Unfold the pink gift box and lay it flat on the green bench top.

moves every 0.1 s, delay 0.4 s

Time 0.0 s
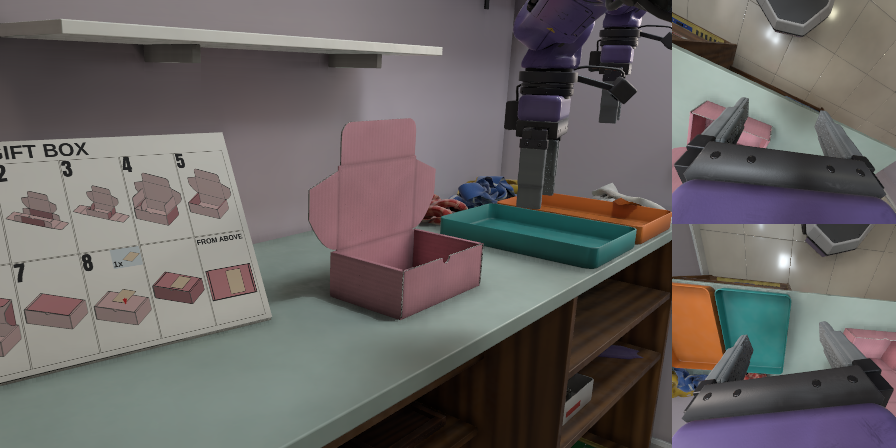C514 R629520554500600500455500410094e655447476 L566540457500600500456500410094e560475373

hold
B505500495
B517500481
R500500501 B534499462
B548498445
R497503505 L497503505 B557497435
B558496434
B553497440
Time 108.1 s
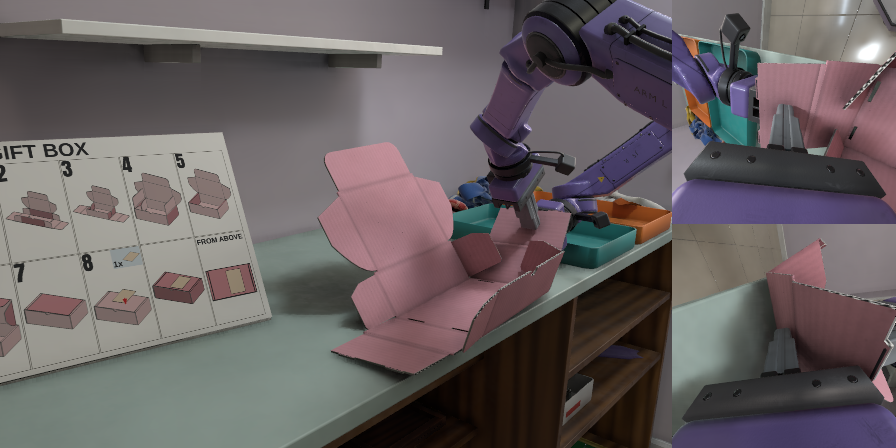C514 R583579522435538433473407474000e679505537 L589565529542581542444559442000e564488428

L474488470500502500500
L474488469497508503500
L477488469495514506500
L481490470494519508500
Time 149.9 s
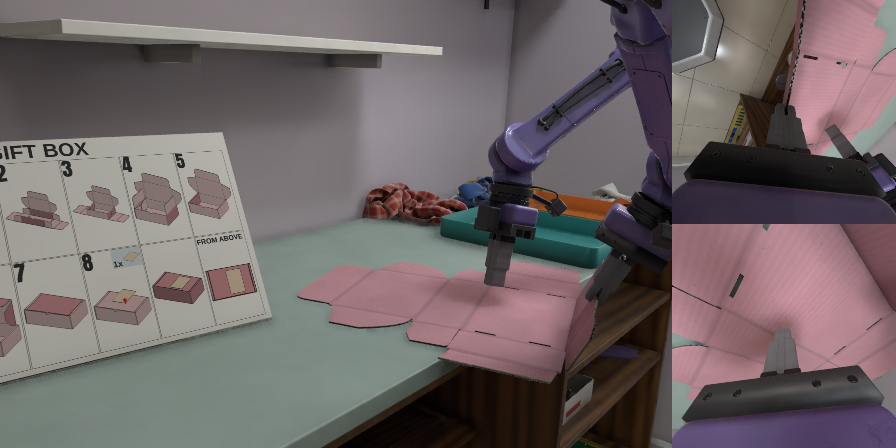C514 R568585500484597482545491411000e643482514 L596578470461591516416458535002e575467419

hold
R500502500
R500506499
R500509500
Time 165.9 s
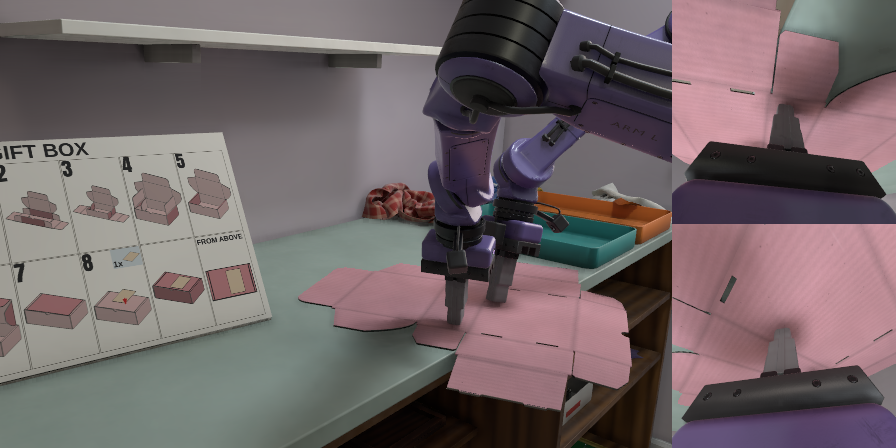C514 R568590498483597483547492412000e642484514 L547589475506598519407499537000e535495391

R500504500
R500504501 L499502501
R499503502500501500500 L497502503500501500500
R499502503500502500500 L496503505500502500500
R498502504500503500500 L495503506500503500500
R497503505500503500500 L496504507500503500500
R497502506500503500500 L495504507500503500500
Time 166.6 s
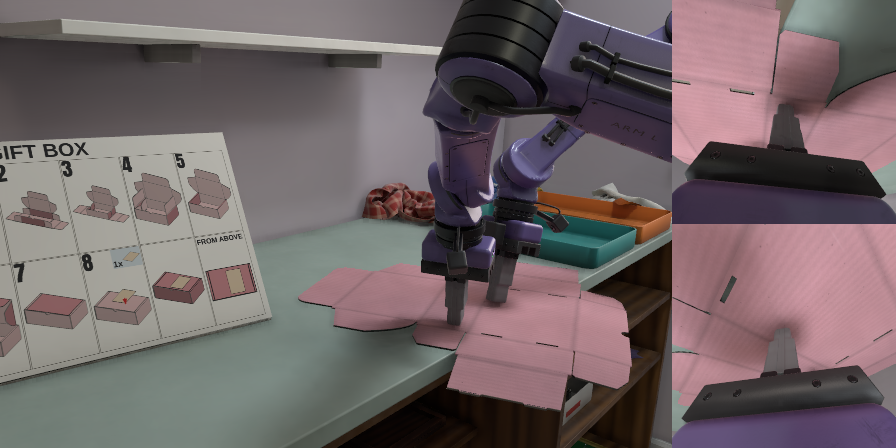C514 R568590498483597482547492412000e642484514 L547590476506598519407499537000e535496392

R497502506500503500500 L495504508500503500500
R497502506499503500500 L494503508500503500500
R496503506499504500500 L494503509500503500500
R496502505500504500500 L494502509500503500500
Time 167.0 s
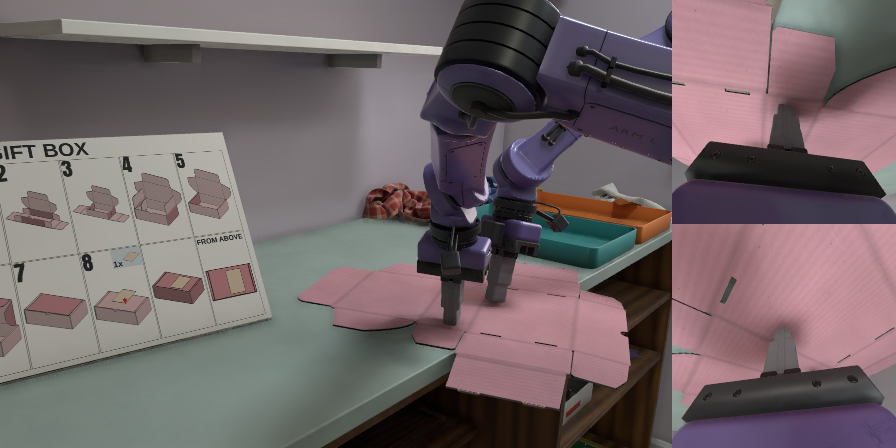C514 R568590499483597483544492411000e641484514 L546590477507598519408499540000e535497393

R496502505500504500500 L494502509500504500500
R497502505500503500500 L494502508
R497502505500503500500 L495502508501503500500
R497502505500503500500 L495502508501503500500
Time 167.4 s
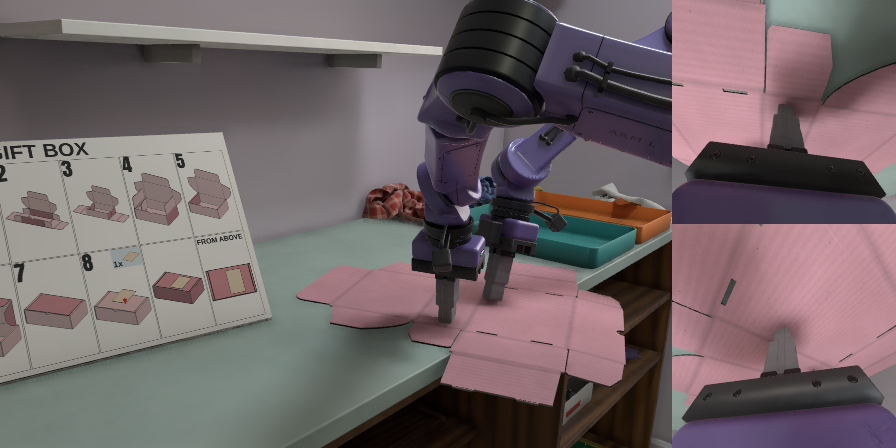C514 R567589501482597483541491409000e641484514 L545590480508598518410499543000e535498395

R497502505500503500500 L495502508501504500500
R497502505500503500500 L495502507
R497502504 L496502506500502500500
R498502503
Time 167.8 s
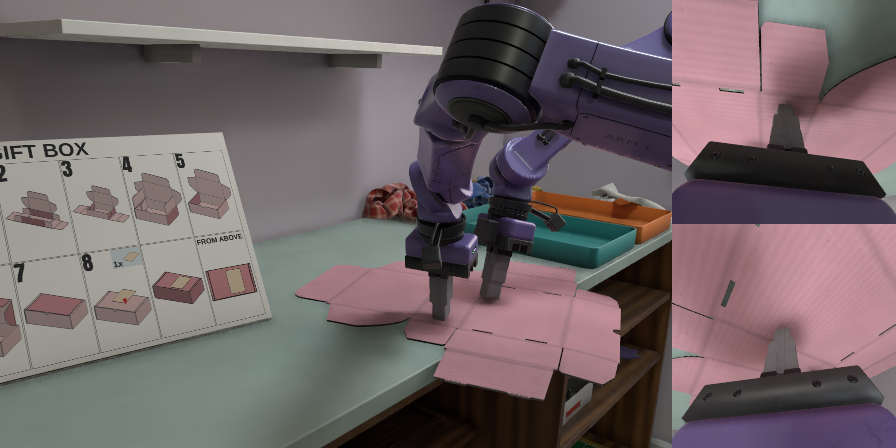C514 R566590502482597484537492408000e641484514 L543590482509598518412499547000e535500397

hold
L499502502
hold
hold
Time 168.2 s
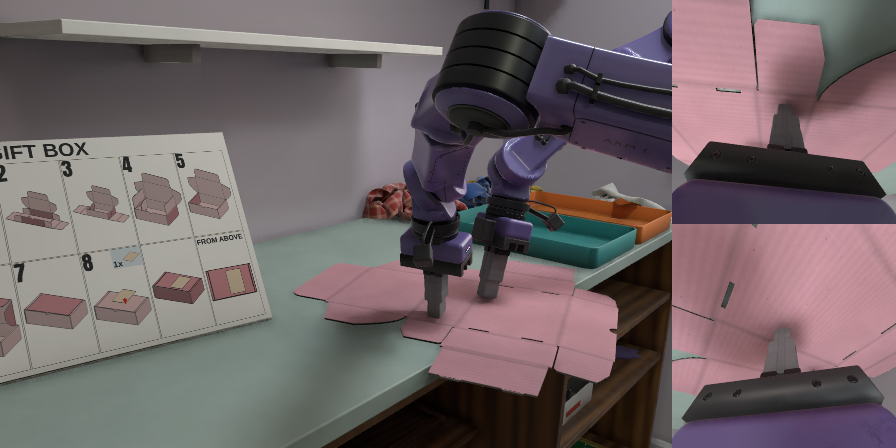C514 R565590504482597485534492406000e641484514 L542590484509598518413499550000e536501398

hold
R499503500 L500503501
R499504501 L499504501
R499504501500501500500 L499505502500501500500
R499505501500502500500 L498505503500502500500
R498505502500503500500 L496505505500503500500
R497505503499504500500 L494505507501504500500
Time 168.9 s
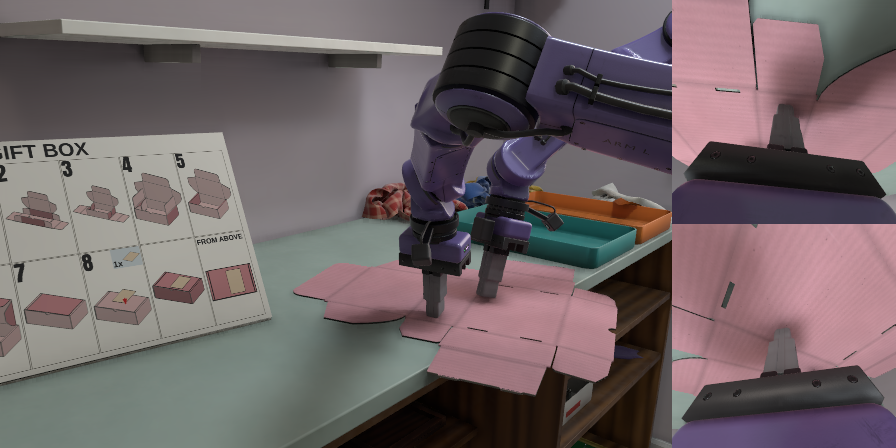C514 R565590504481597485534492406000e641485514 L541590484509598518413499550000e536501398

R497505504499505500500 L493505510501505500500
R496505504499505500500 L493505510501505500500
R496506505500505500500 L493505511500505500500
R496506505500505500500 L493505511500505500500
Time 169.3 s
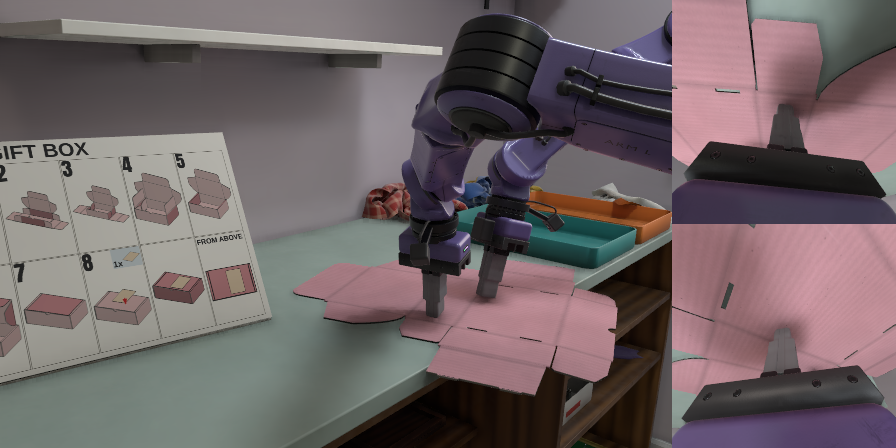C514 R565590504481597486532492405000e640484514 L541590485510598517415499552000e536502399

R496505506500505500500 L493505512501505500500
R497505506499504500500 L494505511501505500500
R497505506499504500500 L494505512501505500500
R497505507500505500500 L494505512500505500500
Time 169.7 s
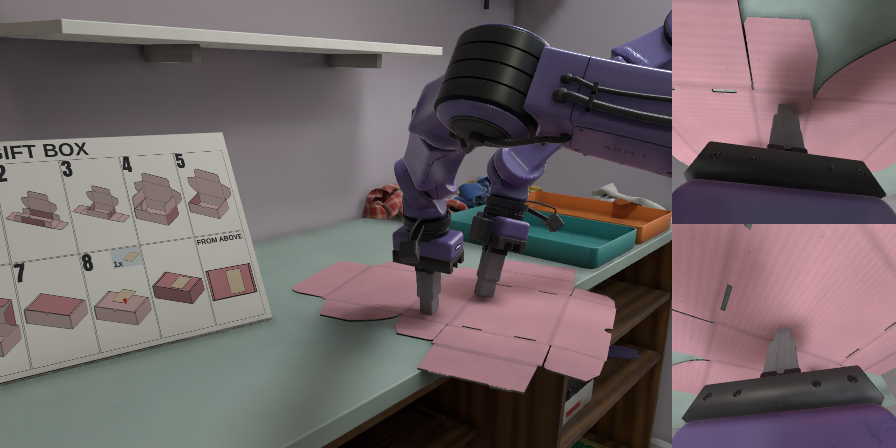C514 R564590505480597487526492404000e640484513 L539590487511598517418499557000e536504401

R497506507500505500500 L494505512500504500500
R497506507500505500500 L495506511500504500500
R496506507500504500500 L494506512501504500500
R497505507500504500500 L495505512501505500500
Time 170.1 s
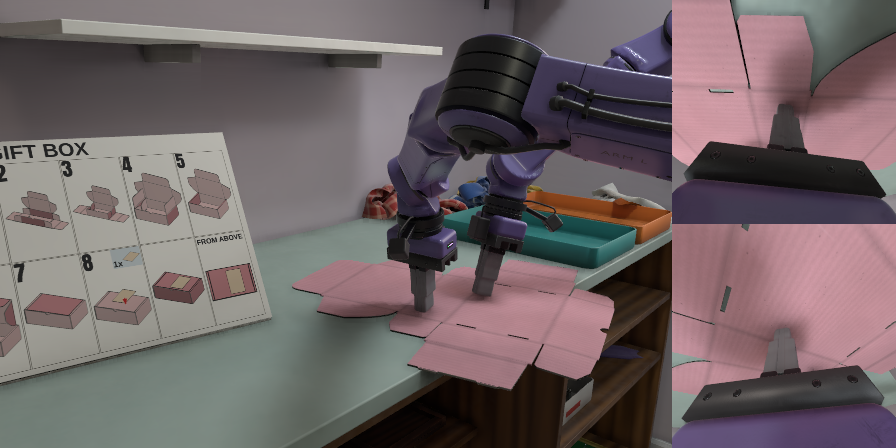C514 R564590507479597488520492402000e640484513 L537590490512598516422499562000e537506404

R497505506500504500500 L495505512501505500500
R497505506499505500500 L495505512501505500500
R498505506499505500500 L496505512501505500500
R498506507500505499500 L496505513501505500500
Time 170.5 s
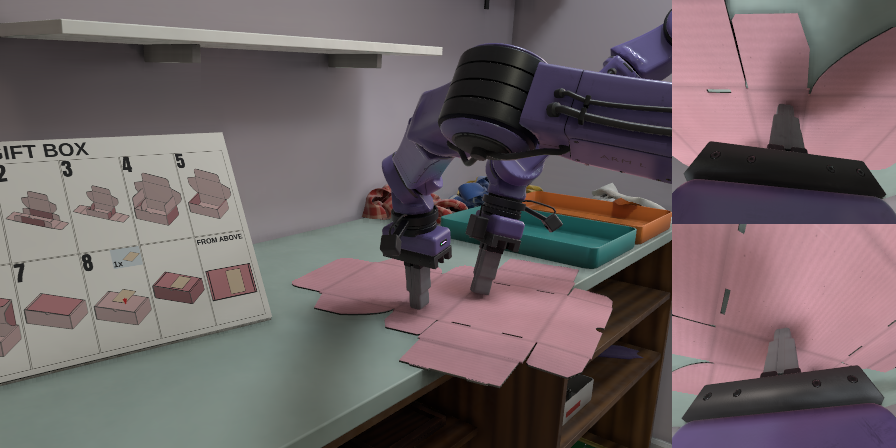C514 R563590508478597489515492402000e639484512 L536590493512598516425499566000e538507407

R498506507500504499500 L496506512500504499500
R498506507500504500500 L496506512500504499500
R498505507500504500500 L497506512500504500500
R498505507500504500500 L497505512501504500500
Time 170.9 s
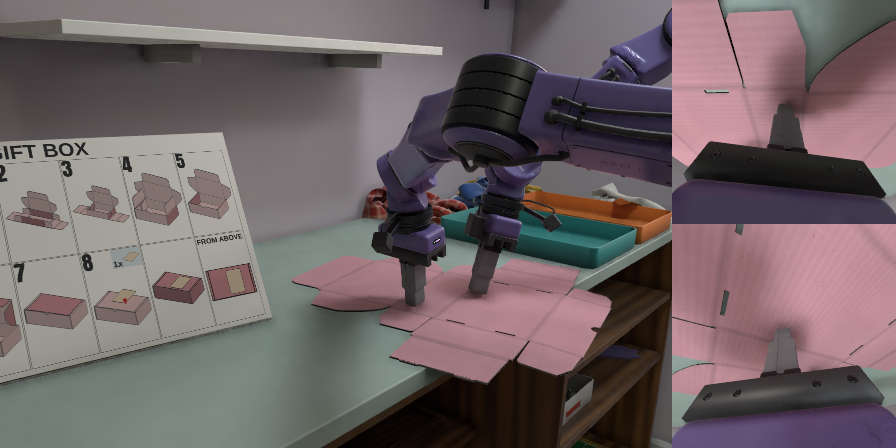C514 R563590510478597490509492401000e639484512 L535590496513598515429498570000e540509410

R498506506500503500500 L498505511501504500500
R498506505499503500500 L498505509
hold
hold
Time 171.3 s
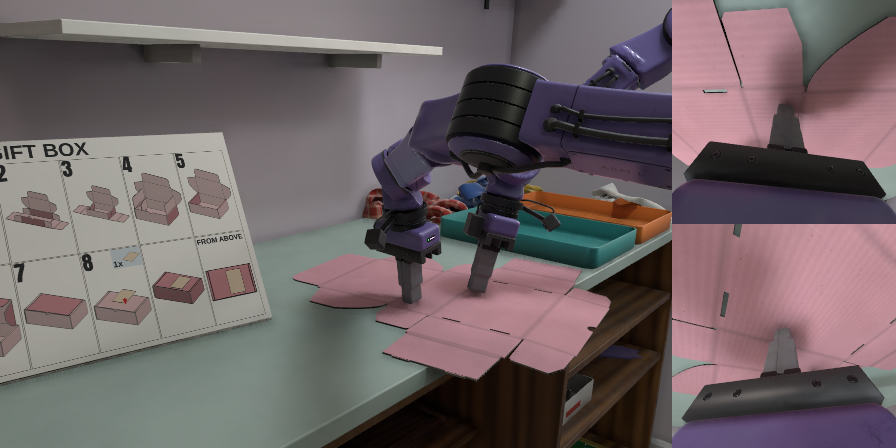C514 R563590511478597491505492400000e639483511 L534590499514598514432499574000e542511413

R499506502500500500500
hold
hold
R500500501499501499514 L499499502
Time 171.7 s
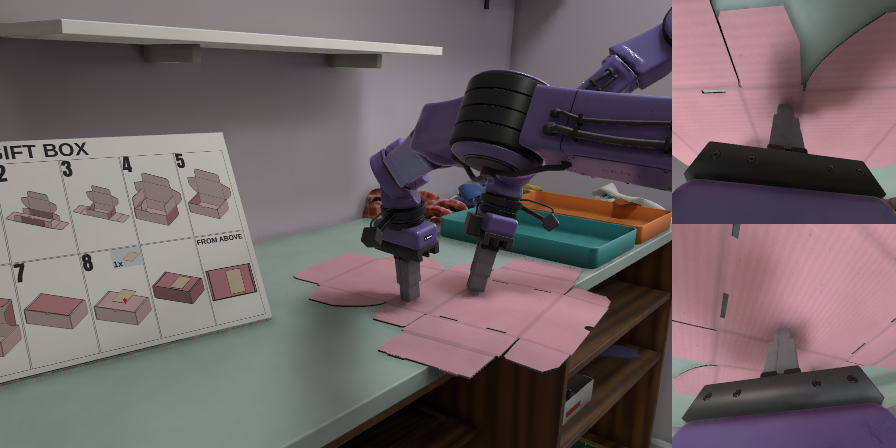C514 R562590512477597491502492400000e639484511 L534590500514598514434499575000e542512415

R502494500499503498509 L499493500
R505487498498505496500 L499483496
R508480495499506496511 L499474492501500500514
R512479490500508497500 L500470487500499500508
R516484486501510499519 L500472485
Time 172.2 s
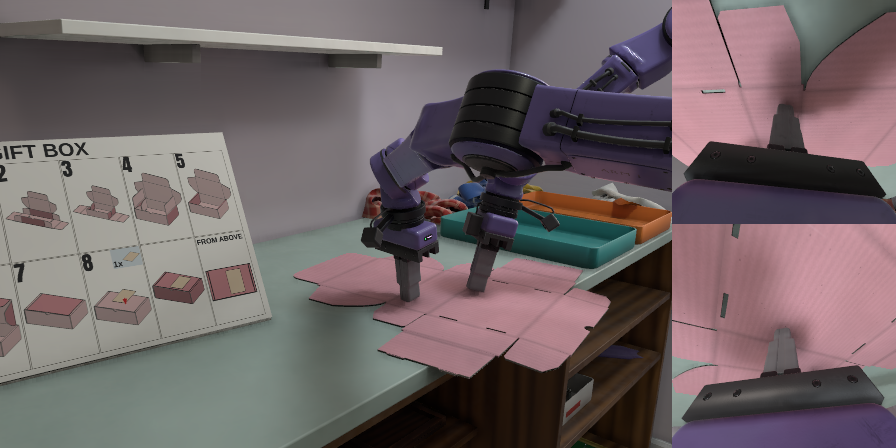C514 R563589512478597491502491400014e639483511 L534590500514598514434499575000e542512414

R518491483502512500500 L498475483499498500508
R521494480502512501511 L497478482499498500515
R525496477503512502500 L497479479499497500500e492485476
R529497473503512502510 L498479477500497500507
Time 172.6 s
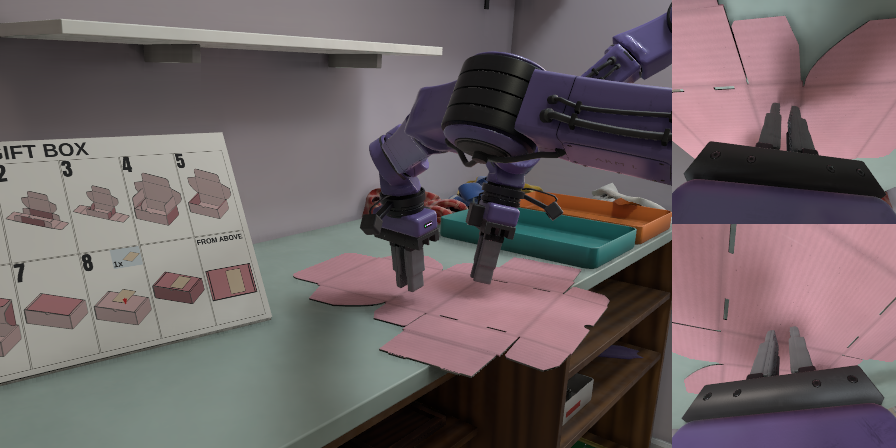C514 R565584510481598492494491401029e641476507 L533582498514598515433498574006e540505410

R531499472503512502500 L498479476500497500500
R530500472503512501510 L498480477499497501508
R529501472503512502500 L498481477499497500500
R528502472503511502509 L499481479499497500509
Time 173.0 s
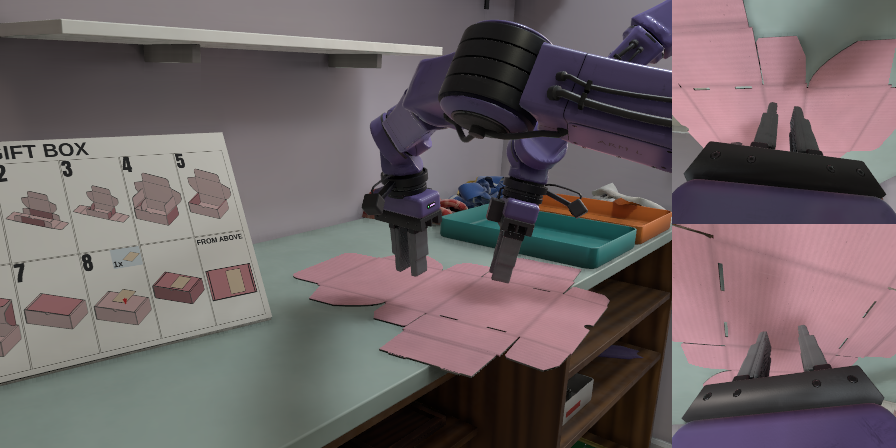C514 R573582503479598498480493402050e643467498 L532575492513598514431499572028e538500402

R529501472503510502500 L498481479500497500500
R529501471503509502509 L497482479500497500510
R530501472503508503500 L497483479499497500500
R528503474503508503500 L498484480
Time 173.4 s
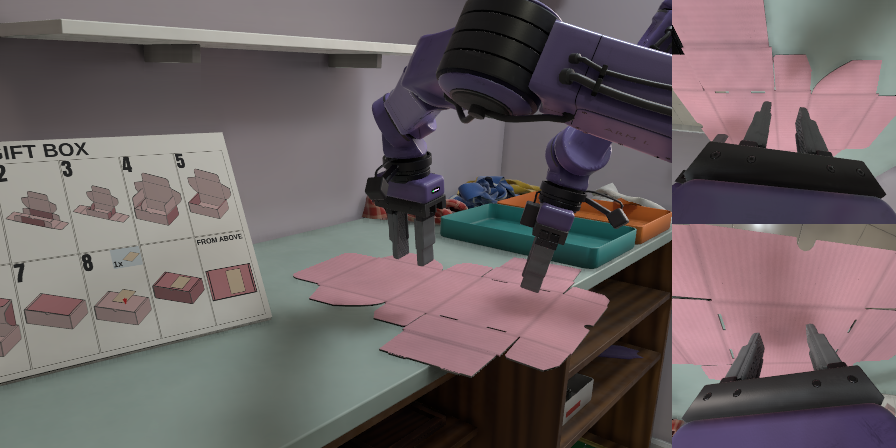C514 R584582493476597505465496407069e644459484 L532567483512598515428498569045e536495394

R520503482e506496474 L499488486499498500500e499497485
R511502491 L499494493500499500500
Re502499507 L500498499
Re501499511
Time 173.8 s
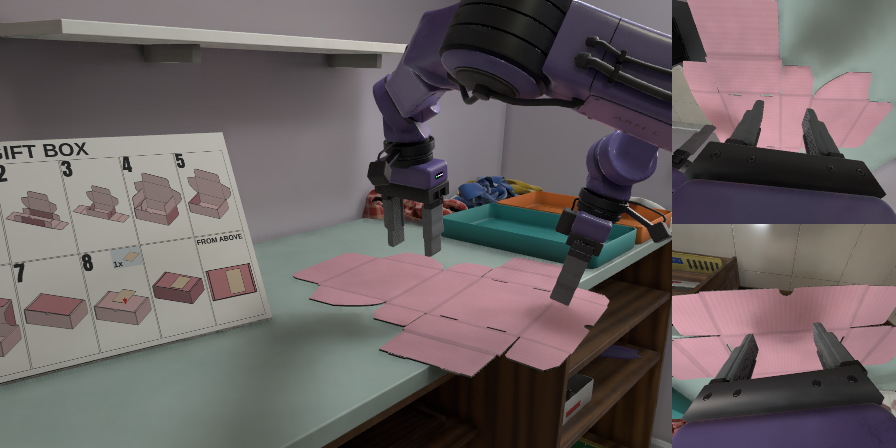C514 R594582483474596512455498411078e646455468 L531561476511598515426499567055e536491386

Re501499514
Re502500514
Re502500517
Re502500520
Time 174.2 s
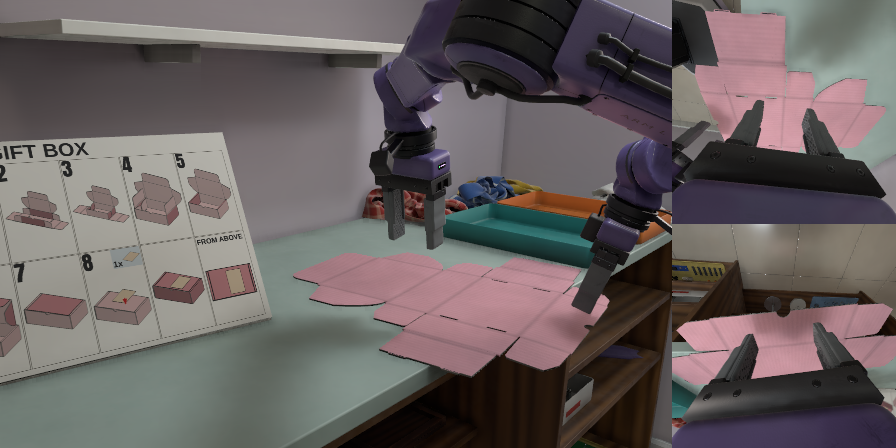C514 R597582481473595513453499412078e647454466 L531559474511598515425498566055e535491384

R500500500e503501526
Re505503535
Re507507546
Re509512557
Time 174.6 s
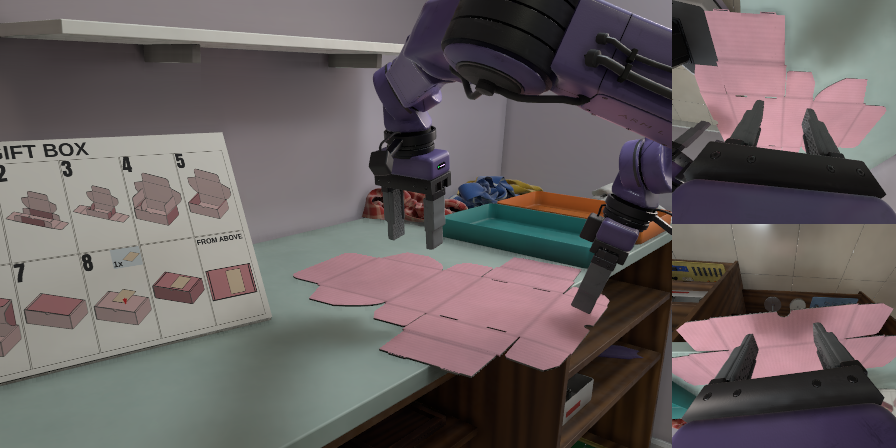C514 R597582481473596513453499412078e648454472 L531559474511598515425498566055e535491384

R501500499500501500509e510518561 L500500499500500500509
R505503493501503501500e504513536 L500496493500499500500
R511506485502505502507 L501490486500498500516
R516509481503507504500e487497478 L501484479
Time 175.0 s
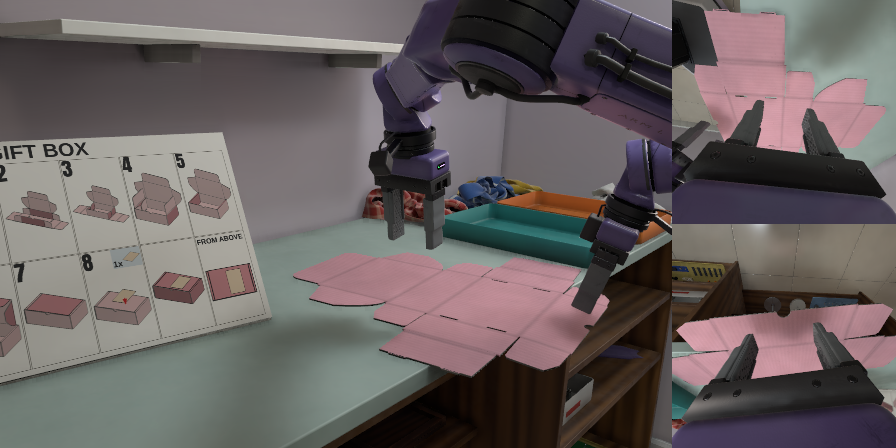C514 R597582481474596513453499412078e650456486 L531559474511598515425498566055e535491384

R517511480504507505500 L501481474500497500512
R515520486505506506500 L499481471500497500500
R512530490506504507500 L499481470499496500509
R507534494506503509500e460535507 L499482471499496499500
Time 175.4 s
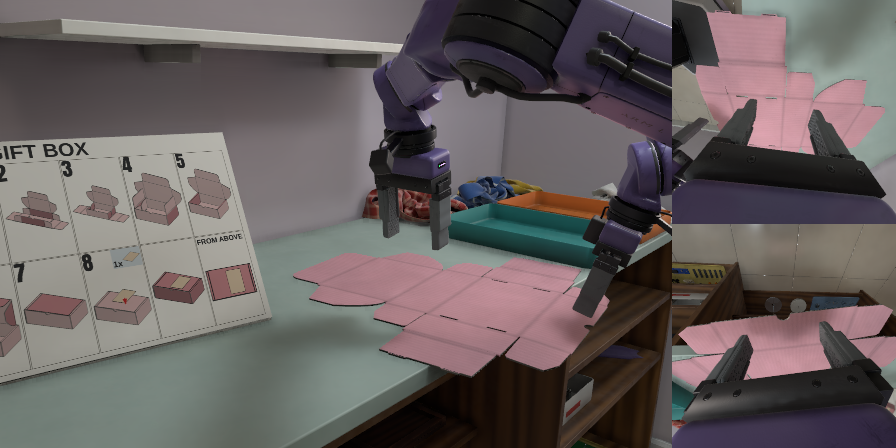C514 R599584478473595515450499413094e650459492 L531557472511598515424498565073e535489380

R503530494506502511500e462542515 L500484473499496499500
R498521497507501512500e470542520 L501488479
R495513501508501513500e479547533 L502491486
R493507505508500512500e489548543 L502495493
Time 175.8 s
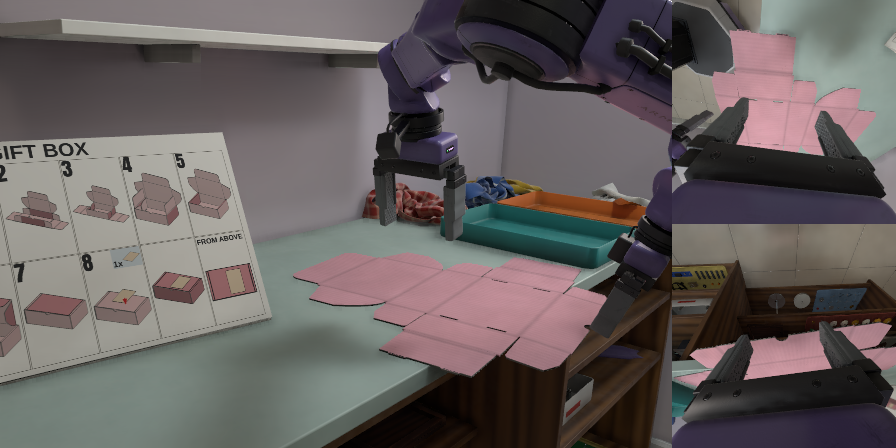C514 R604591474467592523445501417094e639465488 L531551462510598516422498562094e536487369

R493504506507500510500e498547546 L501497497
R495502506505500506500e501533531
hold
hold
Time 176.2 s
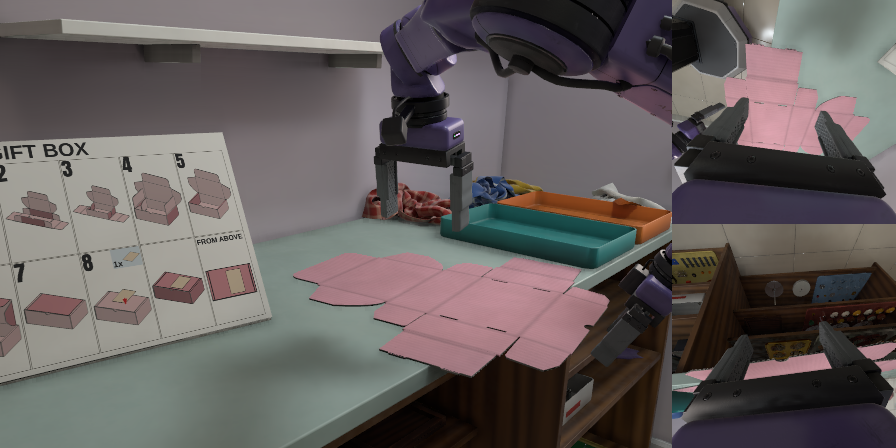C514 R603598473454583531444500417094e631480498 L531546455510598516420499560094e537486363

hold
hold
hold
hold
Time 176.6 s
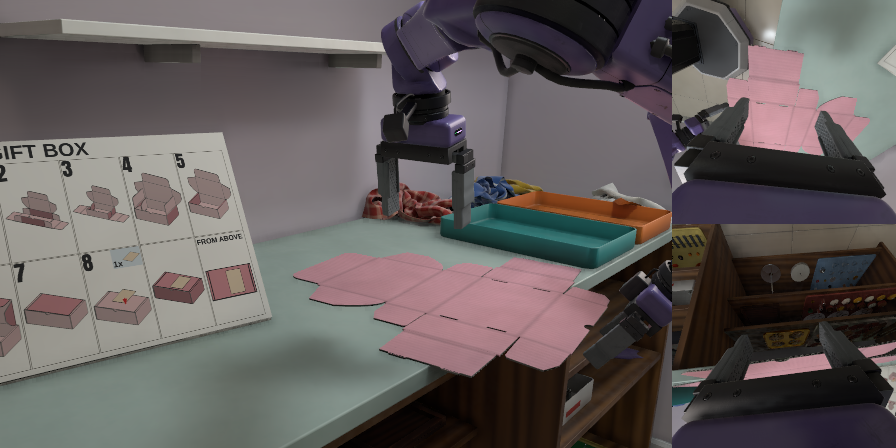C514 R601599474450579535444500417094e631488506 L531546455510598515420499560094e537486363

hold
L501500499
hold
hold
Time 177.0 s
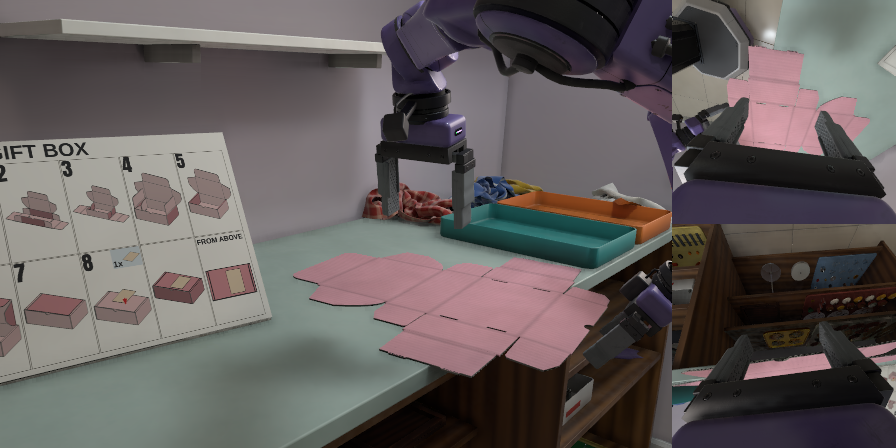C514 R601599474450579535444500417094e631488506 L531546455510598515420499560094e537486363

hold
R499499502e504502506
R497498504e507504512
R495496506
R495493506500499501500e512502515
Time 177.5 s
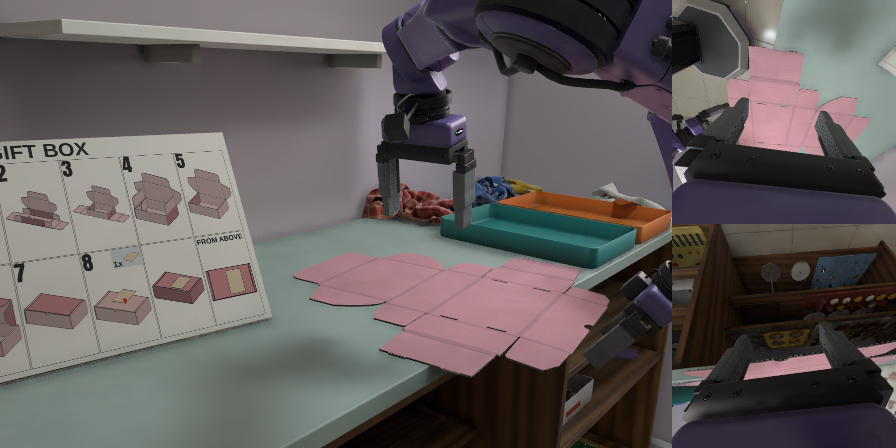C514 R601599474450579535444500417094e631488506 L531546454510598515420499560094e537486363

R496490504
R498486501
R499483500500500500500
R500482501
